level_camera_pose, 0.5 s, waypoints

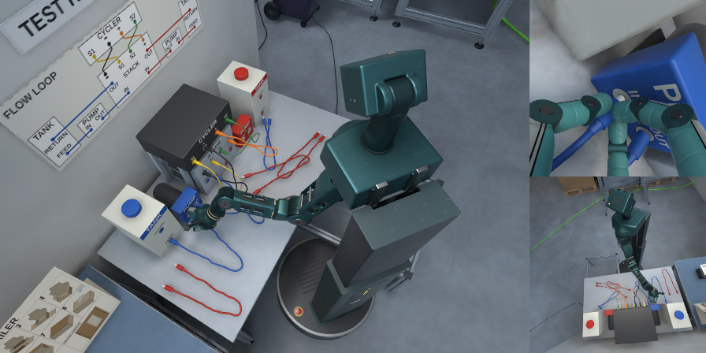R -368 1181 513, -69 65 33, 11 -35 93, 6, tips 0 -15 151, 3 1 146, -13 8 151. Base. Camera 2055, -6 86 50, 100 6 0
R408795378431565533511465593006t500500500i500500500m500500500 B500500500

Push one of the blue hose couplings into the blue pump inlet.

R407795379431565533511465593000t500510495i500499500m511489494
